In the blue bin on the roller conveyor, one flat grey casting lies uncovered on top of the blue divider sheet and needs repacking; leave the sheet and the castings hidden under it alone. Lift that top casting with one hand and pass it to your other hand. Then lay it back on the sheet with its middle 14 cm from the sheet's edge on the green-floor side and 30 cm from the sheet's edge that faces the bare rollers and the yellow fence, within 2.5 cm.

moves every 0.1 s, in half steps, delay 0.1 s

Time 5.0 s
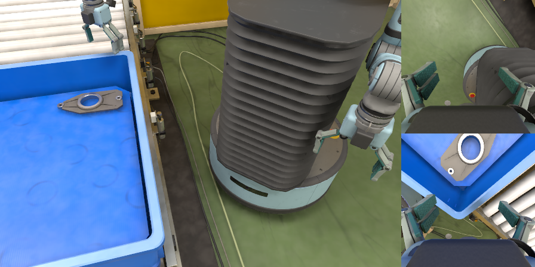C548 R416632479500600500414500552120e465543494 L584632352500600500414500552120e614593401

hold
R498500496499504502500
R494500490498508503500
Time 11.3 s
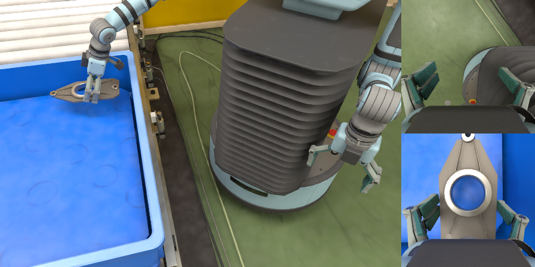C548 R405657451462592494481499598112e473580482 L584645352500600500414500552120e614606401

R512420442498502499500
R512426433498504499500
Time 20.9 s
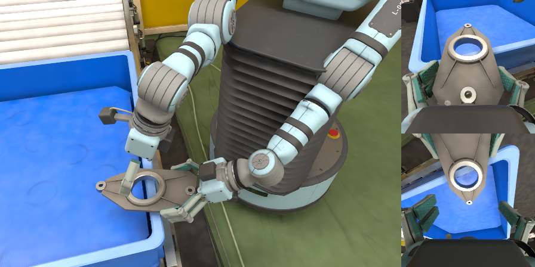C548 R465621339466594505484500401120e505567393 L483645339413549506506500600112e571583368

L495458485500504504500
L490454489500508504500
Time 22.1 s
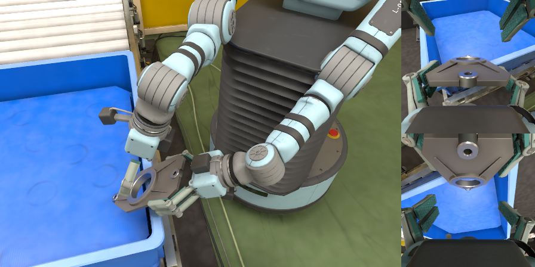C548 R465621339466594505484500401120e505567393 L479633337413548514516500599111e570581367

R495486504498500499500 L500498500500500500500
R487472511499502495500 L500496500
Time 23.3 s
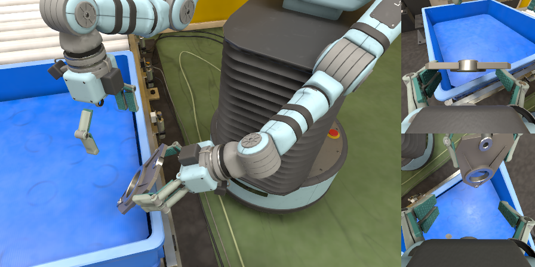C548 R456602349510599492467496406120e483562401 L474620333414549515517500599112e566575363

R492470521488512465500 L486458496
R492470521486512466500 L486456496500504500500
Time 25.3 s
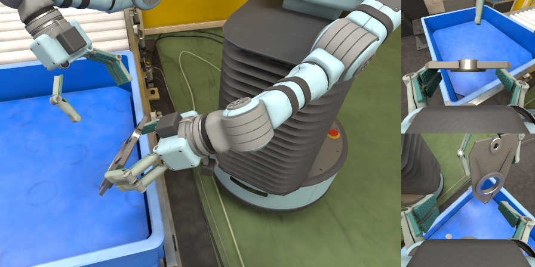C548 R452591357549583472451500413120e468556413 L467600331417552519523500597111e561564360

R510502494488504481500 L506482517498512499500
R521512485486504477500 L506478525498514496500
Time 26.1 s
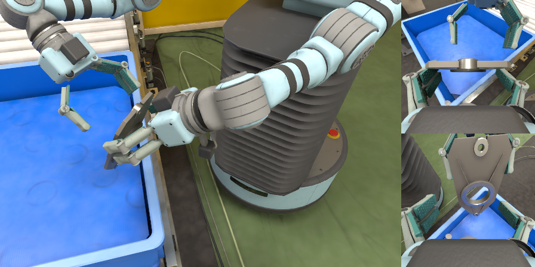C548 R457593354561570464449500414120e467558414 L469592340426558534542501591111e558559360

L504480521499514497500
L503484514499510497500
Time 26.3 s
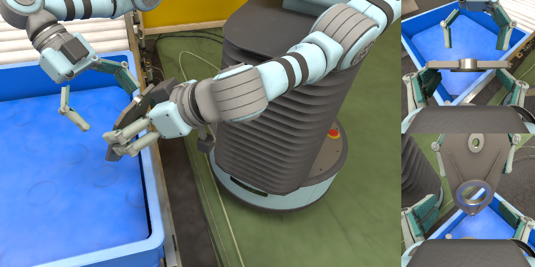C548 R457593354561570463449500414120e467558414 L470590343429559539548500588111e557557359

L503490507
hold
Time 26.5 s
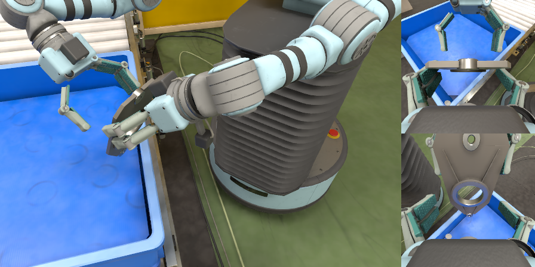C548 R457593354561570463449500414120e467558414 L470589345431560541551500586111e557554359

L500496500499500502500
hold
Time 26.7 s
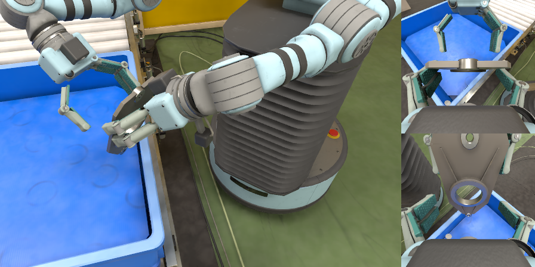C548 R457593354561570463449500414120e467558414 L470588345432560541552500586111e556554359

hold
hold
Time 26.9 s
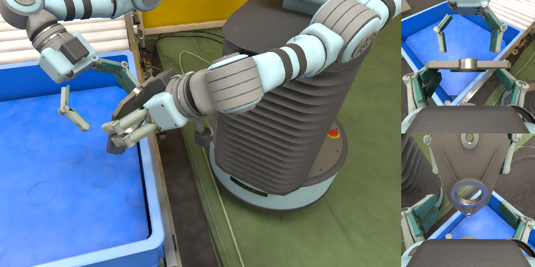C548 R457593354561570463449500414120e467558414 L470588345432560541552500586111e556554359

R505502496
R512506491
R523510486
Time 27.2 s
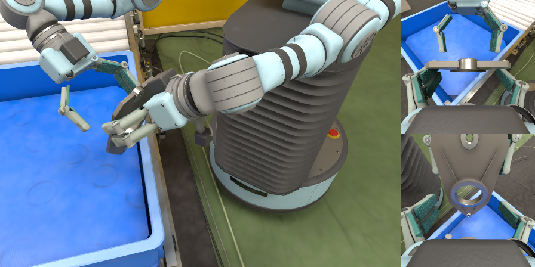C548 R457593353561570463449500414120e467558414 L470588345432560541552500586111e556554359

R529512482
R529512482
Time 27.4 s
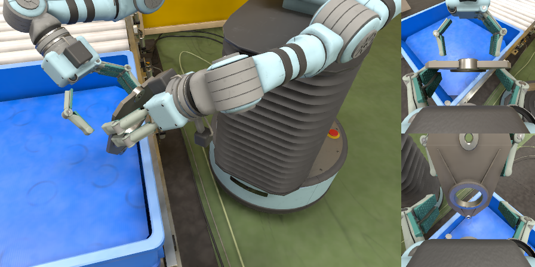C548 R459594352561570463448500414120e469559413 L470588345432560541552500586111e556554359

R523510486
R517506491
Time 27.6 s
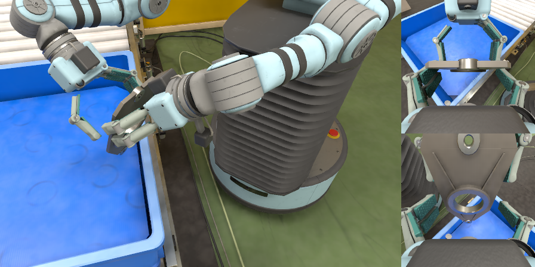C548 R462596350561570464449500414120e470562412 L470588345432560541552500586111e556554359

R512504496
R507500497
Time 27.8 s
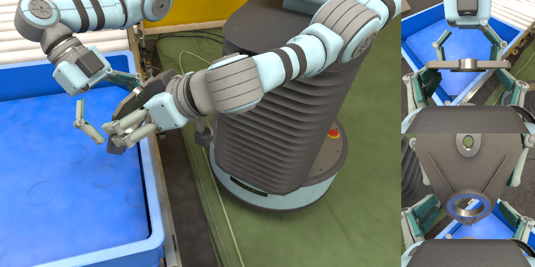C548 R464597349561570464449500414120e471563412 L470588345432560541552500586111e556554359

R503500499
hold
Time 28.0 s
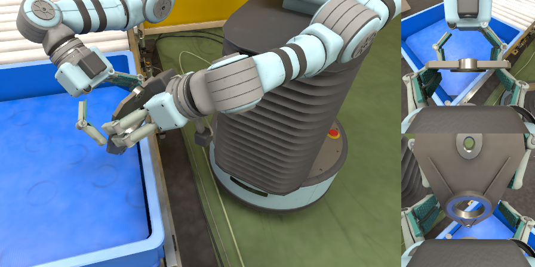C548 R465597348561570463449500414120e472563412 L470588345432560541552500586111e556554359

hold
R500498500500500500464
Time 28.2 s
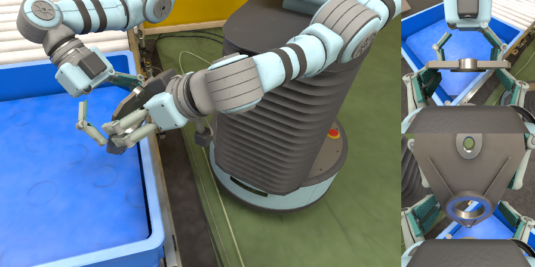C548 R465597348561570463449500414120e472564412 L470588345432560541552500586111e556554359

hold
hold
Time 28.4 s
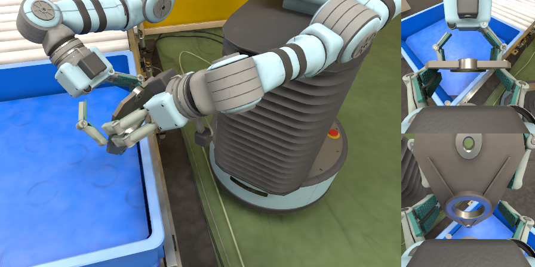C548 R465597348561570464449500414115e472563412 L470588345432560541552500586111e556554359

hold
hold
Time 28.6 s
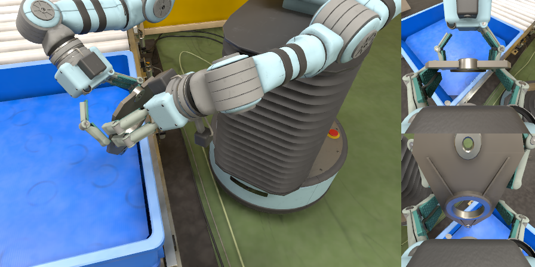C548 R465597348561570463448500414112e472563412 L470588345432560541552500586111e556554359

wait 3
R502498501
hold
hold
L500500500500500500514
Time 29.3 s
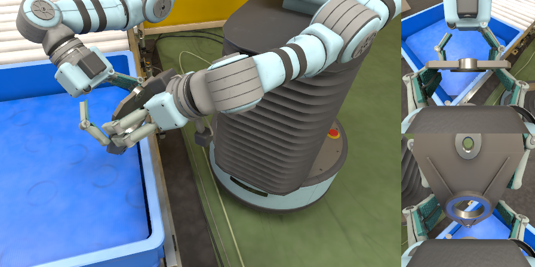C548 R465597348561570463448500414112e472563412 L470588345432560541552500586111e556554359

hold
R502498501
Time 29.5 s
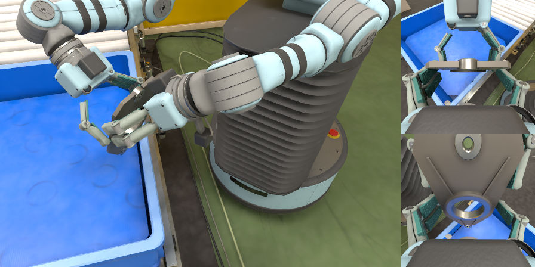C548 R465597348561570464448501414112e472563412 L470588345432561541552500585116e556554359

hold
hold
hold
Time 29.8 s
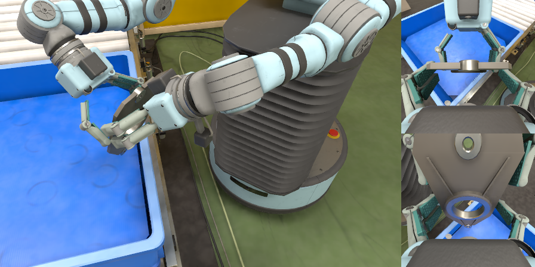C548 R465597348561570464449500414112e472564412 L470588345432560541552500586120e556554359

R491494507 L509496496
R479494515499498502500 L519494488
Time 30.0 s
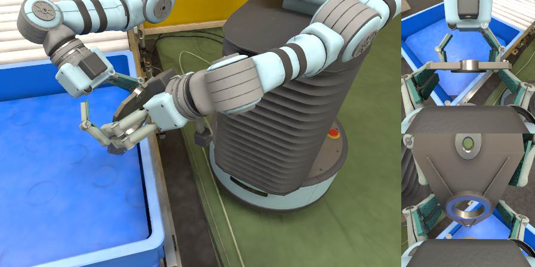C548 R465597348561570464449500414112e472564412 L470588345432560541552500585120e556554359

R455502532501492510500 L533488480
R436512545502488520500 L543482475
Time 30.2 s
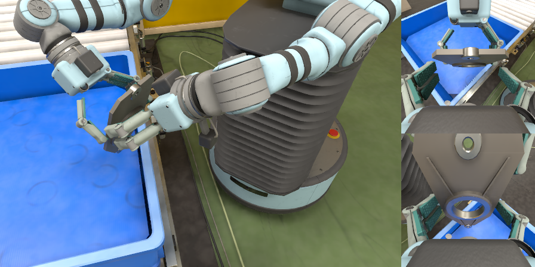C548 R462597350561571464450499414112e471562412 L472588343432561541552500586120e557556359

R430522554502484527500 L549480473
R432530555504482533500 L549478473
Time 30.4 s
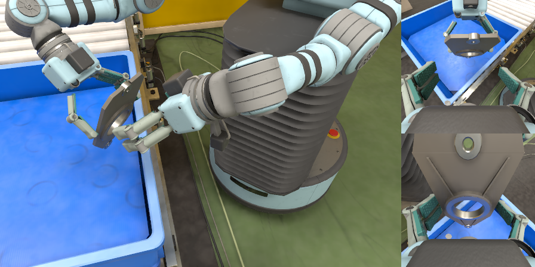C548 R455599356557575467455496411112e468558413 L477585340431561540551501586120e559559358

R439536555506480534500 L549476473
R445540553506480534500 L548478475
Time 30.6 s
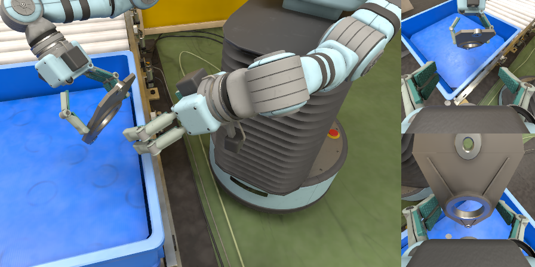C548 R448603361550582472462492408112e466557415 L482583337431561540551501586120e562562357

R450540552506482534500 L537482480
R452542553506480534500 L524486487
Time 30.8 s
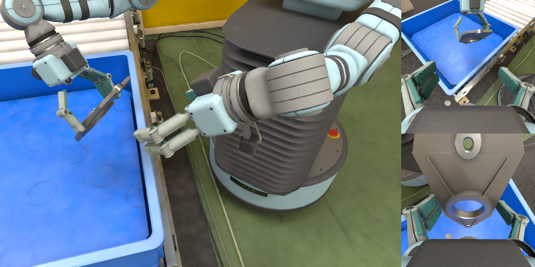C548 R442607366542588477470489405112e466558416 L487581335431561540551501586120e564563355

R455546552504480533500 L513492494
R458548552504480533500
